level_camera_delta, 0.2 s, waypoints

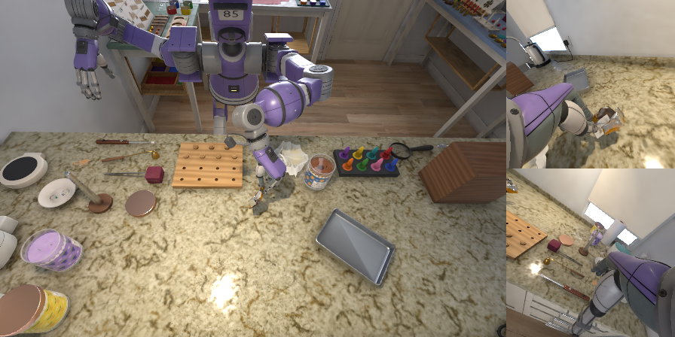R -491 487 680, 0 100 0, -7 0 -100, 96, tips 15 -12 123, 21 106 124, 4 106 125, -13 107 122. L 57 593 343, -14 97 -22, -85 0 52, 0, tips 14 -38 125, 17 -51 126, 6 -45 63, -10 -43 55. Base. Camera 694, 3 82 58, 100 -4 0

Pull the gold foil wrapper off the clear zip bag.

R500500500t500500500 L494528481490493506501t503484495i502513495m500500500r500500500 B500500500
